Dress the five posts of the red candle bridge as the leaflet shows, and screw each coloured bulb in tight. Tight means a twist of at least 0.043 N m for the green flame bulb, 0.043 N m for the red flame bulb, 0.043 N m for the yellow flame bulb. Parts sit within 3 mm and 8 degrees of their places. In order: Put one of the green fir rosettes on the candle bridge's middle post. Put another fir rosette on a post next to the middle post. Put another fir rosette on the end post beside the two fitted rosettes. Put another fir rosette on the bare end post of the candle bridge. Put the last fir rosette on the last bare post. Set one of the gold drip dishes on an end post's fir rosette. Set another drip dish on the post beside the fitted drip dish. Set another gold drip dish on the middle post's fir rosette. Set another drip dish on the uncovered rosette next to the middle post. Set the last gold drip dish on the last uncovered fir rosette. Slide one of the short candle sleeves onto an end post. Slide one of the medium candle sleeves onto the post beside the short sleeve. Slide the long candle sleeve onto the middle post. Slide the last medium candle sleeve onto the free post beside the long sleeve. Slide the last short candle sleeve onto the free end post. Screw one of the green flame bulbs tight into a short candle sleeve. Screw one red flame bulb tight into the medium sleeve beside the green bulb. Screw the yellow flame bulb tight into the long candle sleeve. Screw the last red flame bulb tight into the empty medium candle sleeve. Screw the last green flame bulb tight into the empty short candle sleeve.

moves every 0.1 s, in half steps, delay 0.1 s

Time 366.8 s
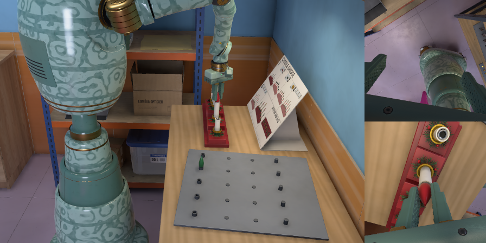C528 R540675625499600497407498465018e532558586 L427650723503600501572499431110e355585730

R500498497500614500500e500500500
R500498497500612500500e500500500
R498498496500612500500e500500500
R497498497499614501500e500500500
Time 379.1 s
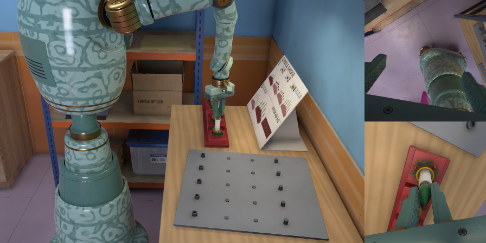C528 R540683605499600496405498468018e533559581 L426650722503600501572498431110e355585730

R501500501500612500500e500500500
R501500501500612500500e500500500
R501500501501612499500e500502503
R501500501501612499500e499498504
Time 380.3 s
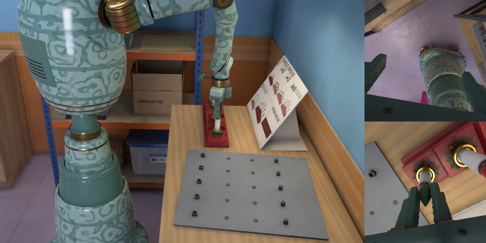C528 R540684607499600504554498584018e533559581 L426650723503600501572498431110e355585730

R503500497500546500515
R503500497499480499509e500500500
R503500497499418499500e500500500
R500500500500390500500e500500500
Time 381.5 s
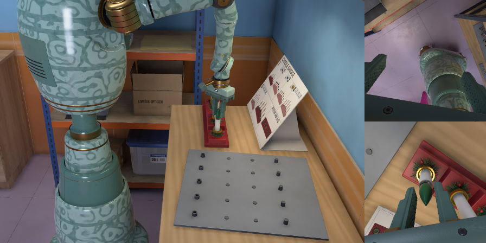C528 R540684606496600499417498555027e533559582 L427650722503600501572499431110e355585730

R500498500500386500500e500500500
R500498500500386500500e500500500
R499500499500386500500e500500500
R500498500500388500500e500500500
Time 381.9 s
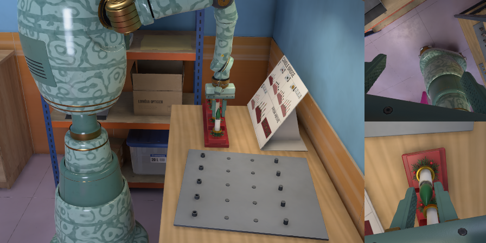C528 R540684605498600497401497485027e533559582 L427650723503600501572499431110e355585730

R500498500500388500500e500500500
R500500500500386500500e500500500
R500500500500386500500e500500500
R500498500500386500500e500500500
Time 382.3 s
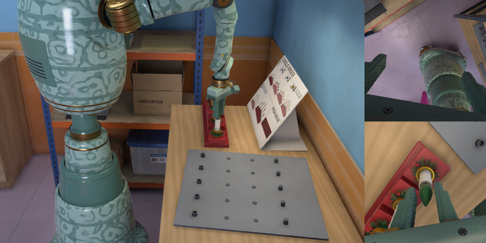C528 R540684605501600496454497411027e533559581 L427650722503600501572499431110e355585730

R500498497500388500500e500500500
R500500497501386499500e500500500
R500500500501386499500e500500500
R500500500500388500500e500500500
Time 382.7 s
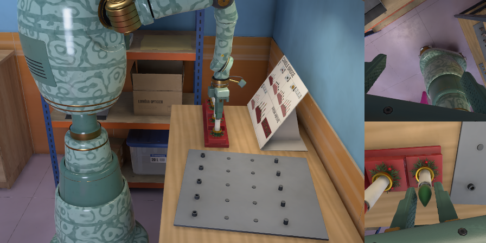C528 R541684606504600499535497406027e533559581 L427650722503600501572499431110e355584730

R500500500500390500500e500500500
R500500500500408500500e500500500
R499498499500432500500e500502500
R499498499500464500500
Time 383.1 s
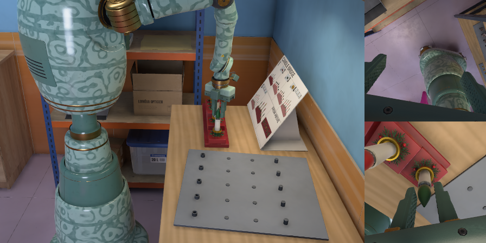C528 R541684606504600501588497453027e533559581 L427650722503600501572499431110e355585730

R500498500500488500500
hold
R500500500500500500487
hold
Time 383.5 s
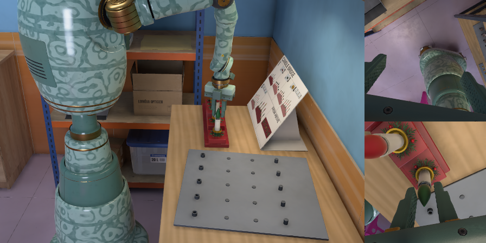C528 R541684606503600501593497463027e533559581 L427650722503600501572499431110e355585730

hold
hold
hold
R501500499500500500494
hold
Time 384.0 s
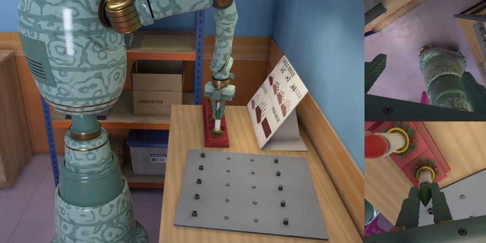C528 R541684606503600502593497463018e533559581 L427650723503600501572498431110e355585730

hold
R501500499500548500500e499496504
R501500499500594500500e499496504
R501500499500612500500e499496504
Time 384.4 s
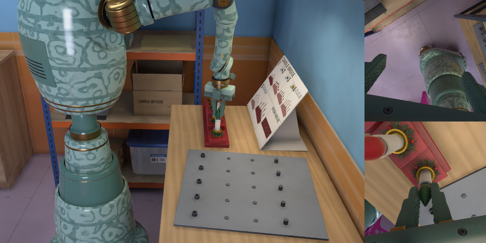C528 R541684606503600501582498443018e533559581 L427650723503600501572498431110e355584730

R501500499500614500500e500500500
R501500499500614500500e500500500
R501500499500616500500e499498504
R501500499500616500500e499496504
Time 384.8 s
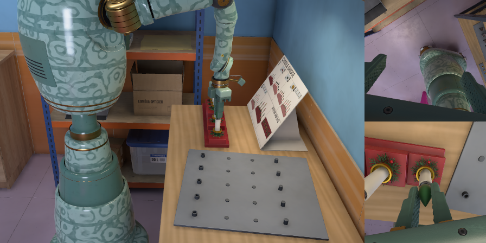C528 R541684606503600498514498401018e533559582 L427650723503600501572498431110e355585730

R501500499500616500500e500500500
R501500499500614500500e500500500
R500500500500614500500e499498504
R500500500499616499500e499500507
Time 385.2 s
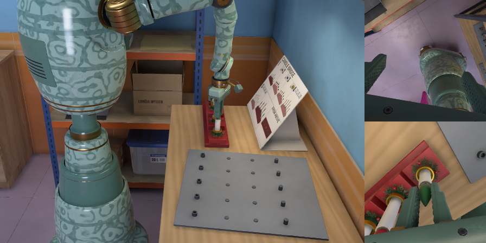C528 R540684605500600496436497423018e533559583 L427650722503600501572499431110e355585730

R500500500500616500500e499498504
R500500500500614500500e500500500
R501500499500614500500e500500500
R501500499500614500500e500500500
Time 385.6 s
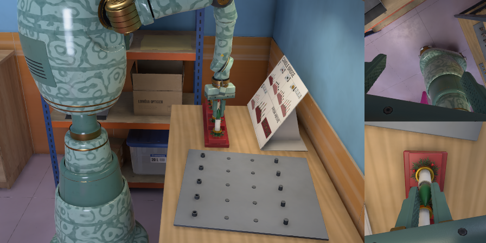C528 R540684605497600497400497497018e533559583 L427650722503600501572499431110e355585730

R500500500500614500500e500500500
R500500500500612500500e500498500
R500500500500614500500e500498500
R501500499500614500500e500500500
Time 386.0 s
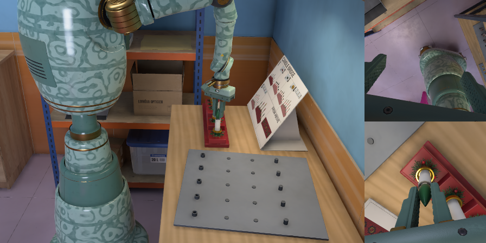C528 R539684606496600500431497572018e533559584 L427650723503600501572498431110e355584730

R501498499500614500500e500498497
R501498499500614500500e501498493
R501498499500612500500e502504491
R501498499499612499500e501502496
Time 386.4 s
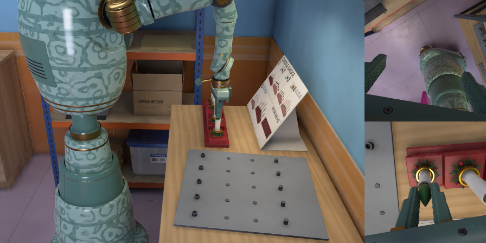C528 R540684607497600503507497600018e533559583 L427650723503600501572498431110e355584730

R501498499500612500500e500500500
R501498499500596500500e499498504
R501498499500568500514e499498504
R501498499499496499509e499498504
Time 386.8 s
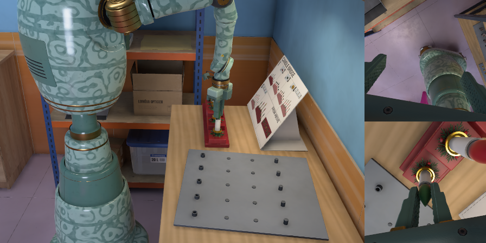C528 R540684607500600504573498569018e533559583 L427650723503600501572498431110e355585730

R501498499500428500500e499498504
R499500499500392500500e500500500
R499500499500386500500e500500500
R497500500500386500500e500500500
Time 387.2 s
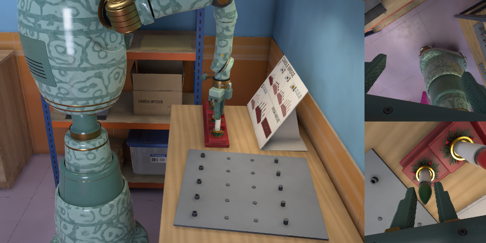C528 R540684606498600503530498595027e533559583 L427650723503600501572499431110e355584730

R500500500500386500500e499498504
R500500500500386500500e499498504
R500498500500388500500e500500500
R499498499500386500500e500500500
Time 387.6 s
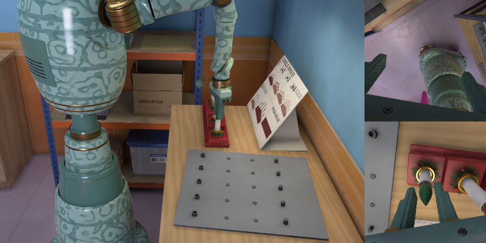C528 R540684606496600501450497586027e533559584 L427650723503600501572499431110e355584730

R499498499500386500500e499498504
R500500500500386500500e499500504
R500500500500386500500e499500504
R500498500500386500500e500500500
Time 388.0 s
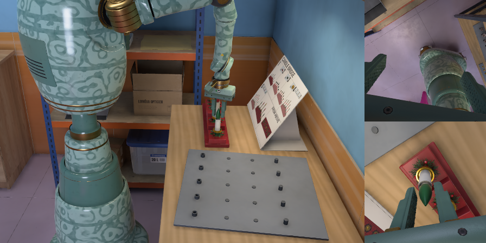C528 R540684606497600498402497520027e532559584 L427650722503600501572499431110e355585730

R500498500500386500500e500500500
R499500499500388500500e499500504
R500500500500388500500e499498504
R500500500500386500500e500500500
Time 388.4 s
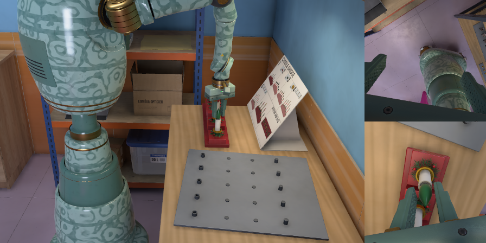C528 R540684605499600496419497441027e532558585 L427650722503600501572499431110e355584730

R499500499500386500500e500500500
R499498499500386500500e500500500
R500498500501388499500e500500500
R500500500500388500500e500500500
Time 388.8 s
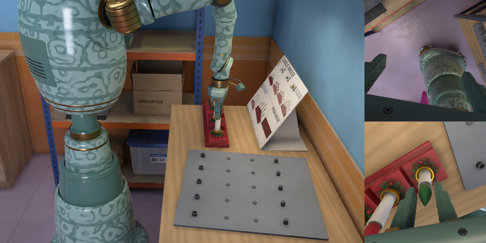C528 R541684606502600497490497401027e532558584 L427650722503600501572499431110e355584730

R501500499500386500500e499500504
R500500500500386500500e500500500
R499498499500390500500e501502496
R499498499500408500500e501502496
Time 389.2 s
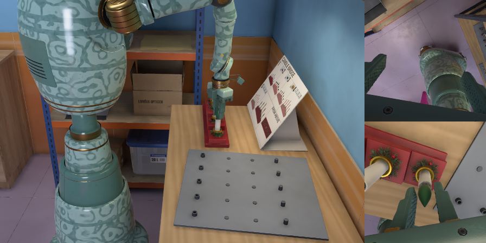C528 R541684606504600500566497425027e532558584 L427650723503600501572499431110e355584730

R499500499500432500500e500500500
R500500500501464501500e500500500
R500500500501488501500
R500500500500498500500
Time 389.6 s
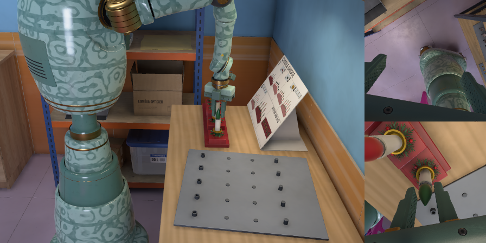C528 R541684606503600502591498459027e533559584 L427650723503600501572498431110e355584730

R500498500500500500487
hold
hold
hold
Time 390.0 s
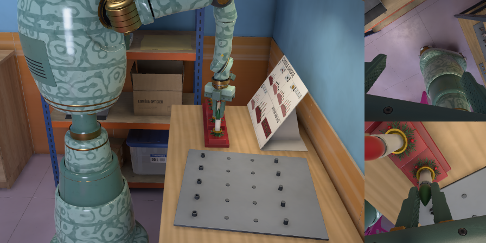C528 R541684606503600502591498459018e533559584 L427650722503600501572499431110e355584730

R500498500500500500494
hold
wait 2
R501498499500546500500e500500500
R501498499500594500500e500500500
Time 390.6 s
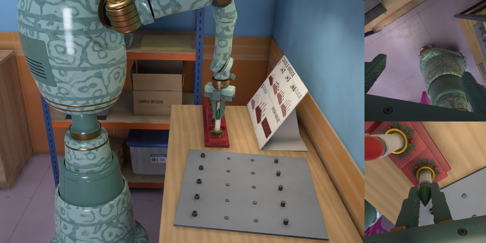C528 R541684606503600501586498448018e533559584 L427650722503600501572499431110e355584730

R500498500499614499500e499498504
R500498500499614499500e498498509
R500498500501614499500e498498509
R501498499500614500500e498498509
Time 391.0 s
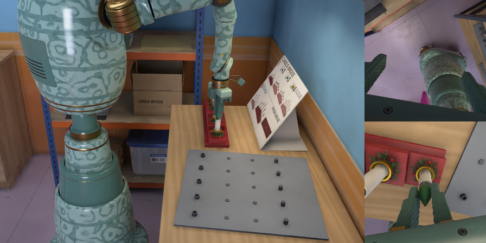C528 R541684606503600498519498402018e532558585 L427650722503600501572499431110e355585730

R501498499500614500500e498496509
R501498499499612499500e499498504
R500498500499612499500e499498504
R500498500500614500500e499498504
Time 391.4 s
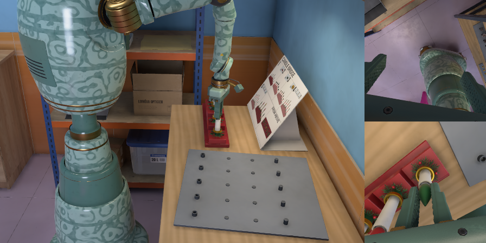C528 R540684605501600496440497420018e532558586 L427650722503600501572499431110e355584730

R500498500500614500500e498498509
R499498499500614500500e499500504
R499498499500614500500e500500500
R499498499500612500500e500500500
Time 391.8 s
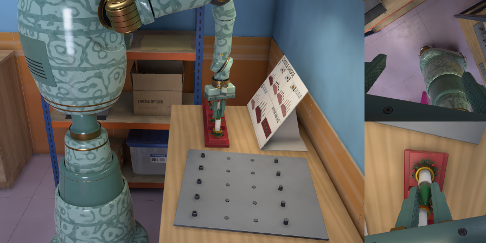C528 R540684606498600497402498481018e532558587 L427650723503600501572499431110e355585730

R499498499500612500500e500500500
R499498499500614500500e500500500
R499498499500614500500e500500500
R499498499500612500500e500500500
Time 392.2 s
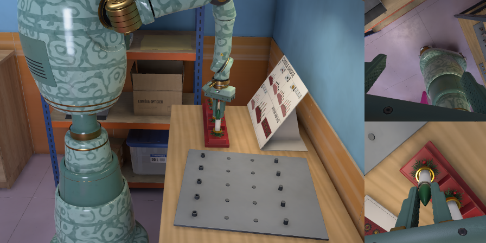C528 R540685606496600500427498568018e532558588 L427650723503600501572499431110e355584730

R499498499500612500500e501500496
R499498499500614500500e500500500
R499498499500614500500e500500500
R499498499500614500500e500500500
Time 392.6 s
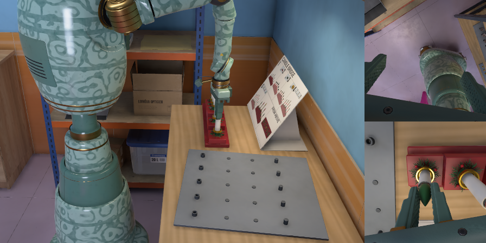C528 R540685607497600502501498600018e532558588 L427650723503600501572499431110e355584730

R500498500500614500500e501500496
R500498500500610500500e500496497
R500498500500598500500e500500500
R499498499500572500515e500500500
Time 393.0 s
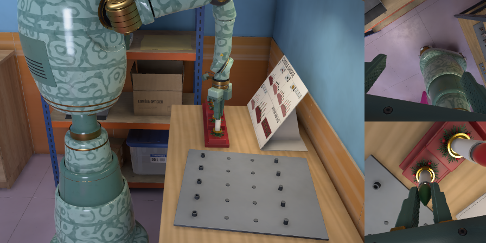C528 R540685607500600504572498570018e532558588 L427650722503600501572499431110e355585730

R499498499500500500509e500500500
R500498500500428500500e500500500
R500498500500394500500e500500500
R500500500500386500500e500500500
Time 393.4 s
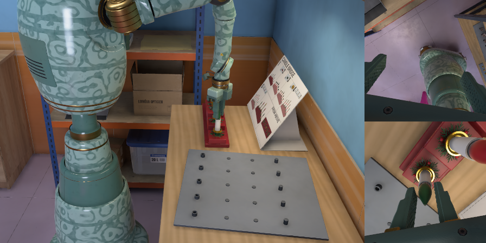C528 R540684607499600503546498589027e532558588 L427650723503600501572499431110e355584730

R499500499500384500500e500500500
R499498499500386500500e500500500
R500498500500386500500e499496501
R501498499500386500500e500500500
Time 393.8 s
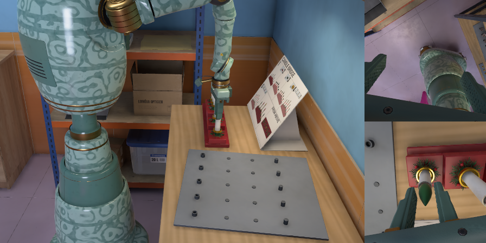C528 R540684606496600501464497593027e532558588 L427650722503600501572499431110e355585730

R500500497500388500500e500500500
R500500500500388500500e500500500
R500500500500386500500e500500500
R500498500500386500500e500500500
